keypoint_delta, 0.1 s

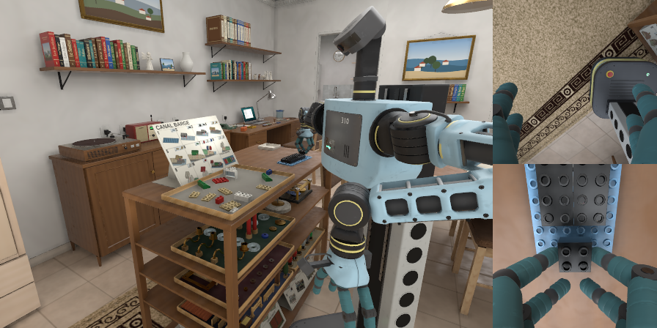R 341 380 1612, -1 100 -1, -76 0 65, 27, tips 19 -22 131, 19 22 131, -19 13 129, -19 -13 129. L 175 422 436, 0 100 0, -20 0 98, 112, tips 19 66 131, 19 -66 131, -19 -66 131, -19 66 131. Base. Camera 421, 0 27 96, 100 2 0

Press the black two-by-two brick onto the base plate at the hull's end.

R498503495487501510510500490t500504499i500493498m500502500r500498500 L500500500 B500500500
